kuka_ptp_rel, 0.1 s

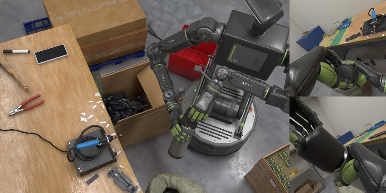R joints 11 45 -28 113 -32 -2 143, 506 -128 805, 37 92 -14, 87 -30 39, 50, tips -1 6 122, 21 72 124, 4 71 126, -12 81 122, -26 94 107. L joints 109 1 -91 100 55 -82 97, 466 -147 911, 24 -16 -96, -96 13 -27, 53, tips 29 5 124, 21 -64 126, 4 -63 125, -12 -58 122, -27 -60 109. Torso joints 223. Camera 1244 -156 2335, -48 -13 -87, -36 93 5

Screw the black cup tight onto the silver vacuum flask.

R: PTP_REL {A1 3.77, A2 2.27, A3 -3.26, A4 -1.73, A5 1.55, A6 4.05, A7 0.97}
R: GRIP(35.2)
R: SET_little({little_x -0.3, little_y 2.2, little_z -0.5})
L: PTP_REL {A1 -0.42, A2 2.42, A3 -0.04, A4 1.14, A5 0.07, A6 5.59, A7 -7.69}
L: GRIP(37.6)
L: SET_thumb({thumb_x 1.6, thumb_y -0.5, thumb_z 0.2})
